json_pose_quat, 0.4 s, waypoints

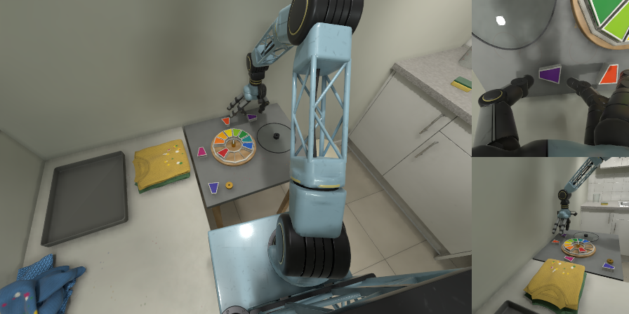R 783 -95 68, -1 1 -100, 5 100 1, 63, tips 0 -44 176, 30 125 157, 0 42 178, -30 124 157. Camera 10 186 824, 55 -13 -83, -23 -97 0
{"arm": {"position": [0.783, -0.095, 0.068], "rotation": [0.004, -0.027, -1.000, -0.004], "gripper": 0.063, "thumb": [0.000, -0.044, 0.176], "index": [0.030, 0.125, 0.157], "middle": [0.000, 0.042, 0.178], "ring": [-0.030, 0.124, 0.157]}}

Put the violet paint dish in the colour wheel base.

{"arm": {"position": [0.787, -0.096, 0.029], "rotation": [0.000, -0.030, -1.000, 0.001], "index": [0.030, 0.124, 0.157], "middle": [0.000, 0.043, 0.178], "ring": [-0.030, 0.124, 0.158]}}
